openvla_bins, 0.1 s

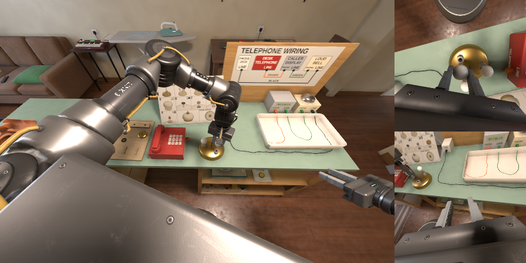R 474 154 477, -24 -20 95, 95 -24 19, 35. L 108 56 671, 0 61 79, -88 -37 29, 33. Base. Head 22 53. Camera 703, 0 -61 -80

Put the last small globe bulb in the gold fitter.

128 128 128 128 128 128 80 128 132 133 128 128 128 71 128 128 128 128 128
